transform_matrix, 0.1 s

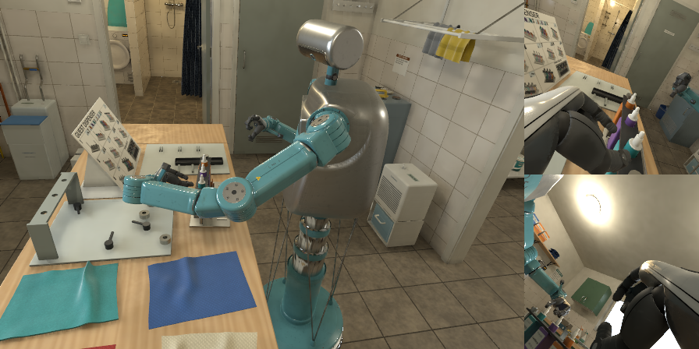R 332 -189 204, 40 84 -37, 16 33 93, 22, tips 17 21 106, 17 72 108, 6 44 74. L 465 193 173, -68 -58 -45, -65 76 0, 16, tips 15 -25 124, 15 -69 125, 7 -43 74. Base. Camera 143 1079 740, 7 -87 -49, -99 -13 8
right matrix: -0.900 0.164 0.405 0.332 0.436 0.333 0.836 -0.189 0.002 0.929 -0.371 0.204; gripper: 0.022; thumb: 0.017 0.021 0.106; index: 0.017 0.072 0.108; middle: 0.006 0.044 0.074
left matrix: -0.344 -0.648 -0.680 0.465 -0.298 0.762 -0.575 0.193 0.891 0.005 -0.455 0.173; gripper: 0.016; thumb: 0.015 -0.025 0.124; index: 0.015 -0.069 0.125; middle: 0.007 -0.043 0.074
base: 0.000 0.000 0.000

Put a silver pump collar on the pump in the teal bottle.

right matrix: -0.900 0.164 0.405 0.332 0.437 0.334 0.835 -0.189 0.002 0.928 -0.372 0.204; index: 0.017 0.073 0.108
left matrix: -0.401 -0.695 -0.597 0.471 -0.420 0.719 -0.554 0.211 0.814 0.028 -0.580 0.171; gripper: 0.018; thumb: 0.015 -0.024 0.124; index: 0.015 -0.070 0.125; middle: 0.006 -0.043 0.074
